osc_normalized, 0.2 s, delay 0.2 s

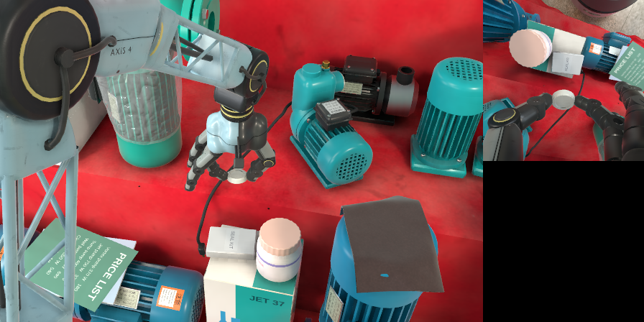R 619 -134 173, 14 3 -99, -22 98 0, 35, tips 0 -30 176, 30 95 176, 0 28 178, -30 95 176. Camera -143 -318 906, 73 17 -67, 23 -97 0

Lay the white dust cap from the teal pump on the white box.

[-0.035, 0.010, -0.152, -0.010, 0.020, 0.214, 0.73, 0.000, 0.000, 0.000, 0.000, 0.000, 0.000, 0.000, 0.000, 0.000, 0.000, 0.000, 0.000]
